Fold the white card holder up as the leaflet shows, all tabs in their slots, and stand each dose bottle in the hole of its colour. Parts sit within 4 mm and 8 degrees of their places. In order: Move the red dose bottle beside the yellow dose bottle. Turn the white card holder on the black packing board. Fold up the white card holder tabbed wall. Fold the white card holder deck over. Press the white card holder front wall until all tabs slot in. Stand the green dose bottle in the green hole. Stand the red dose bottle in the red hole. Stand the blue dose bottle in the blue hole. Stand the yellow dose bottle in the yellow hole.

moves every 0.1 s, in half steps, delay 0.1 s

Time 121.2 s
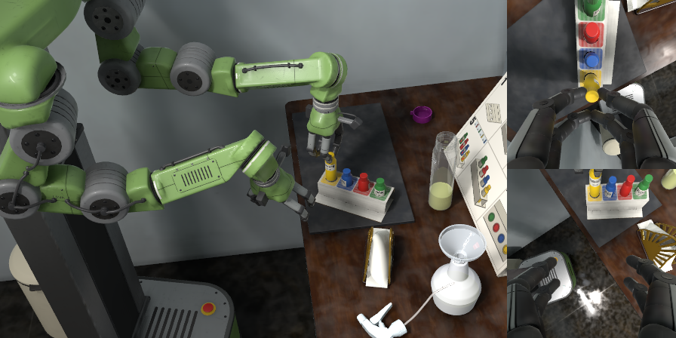C544 R485799522518593532587500450100t518442646i518558646m482558647r482442647e398752495 L511810570495600498451496413013t518515646i518486646m482494643r482506643e438746584

hold
L497500499
hold
hold
L496512501
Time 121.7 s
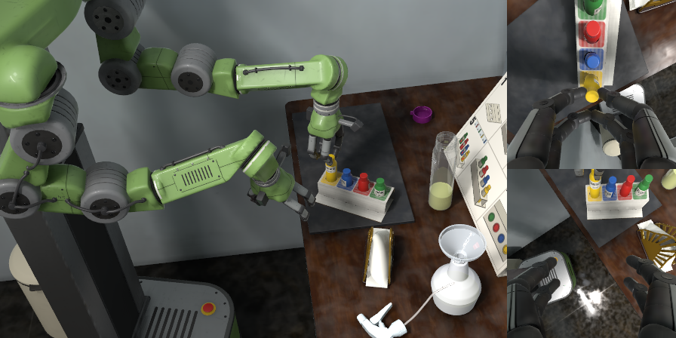C544 R485799523518593532587500450100t518442646i518558646m482558647r482442647e398752495 L511812570495600498451496413013t518515646i518486646m482494643r482506643e439747584

L496526501
L496530501
L498526501
L498520501
L497512499
